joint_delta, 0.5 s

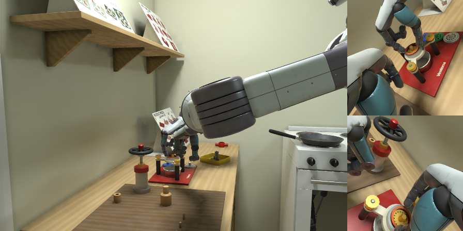R joints 90 45 -89 93 69 -44 14, 775 -132 127, 0 0 -100, 78 63 0, 25, tips 22 27 153, 22 90 155, 9 54 92. L joints 86 39 -88 111 42 -61 55, 663 -2 133, 0 -1 -100, -89 46 0, 23, tips 24 -28 133, 25 -89 135, 9 -55 93. Torso joints 525. Base. Camera 282 1089 457, 37 -92 -12, -93 -37 -1

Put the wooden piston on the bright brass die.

R528524504521541482468508t500496500i500504500m500500501 L501500501501500499500501t500500500i500501500m500500500 B500500500
